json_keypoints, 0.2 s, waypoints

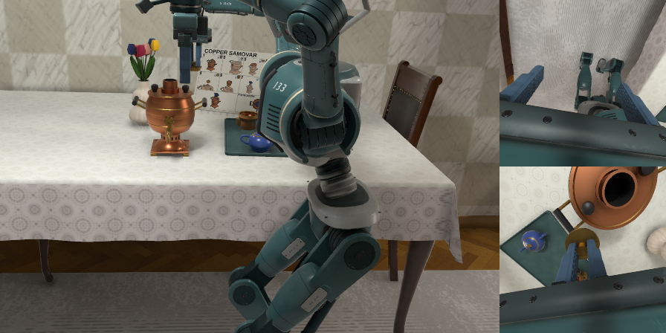R 331 -552 1100, -1 0 -100, 93 -38 -1, 15. L 352 224 1230, 0 0 -100, 0 -100 0, 110. Base. Camera 334 1353 1466, -11 -92 -37, -99 9 5
{"right": {"points": [332.2, -551.7, 1220.4, 315.0, -545.1, 1100.5, 347.2, -558.2, 1100.2]}, "left": {"points": [351.4, 223.6, 1350.2, 351.7, 158.7, 1230.1, 351.5, 288.7, 1230.2]}, "base": [0.0, 0.0, 0.000]}

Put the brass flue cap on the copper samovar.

{"right": {"points": [375.0, -537.5, 1218.5, 360.9, -532.8, 1098.4, 388.9, -543.4, 1098.5]}, "left": {"points": [351.6, 223.7, 1350.1, 351.8, 158.7, 1230.2, 351.6, 288.7, 1230.1]}, "base": [0.1, 0.1, 0.000]}
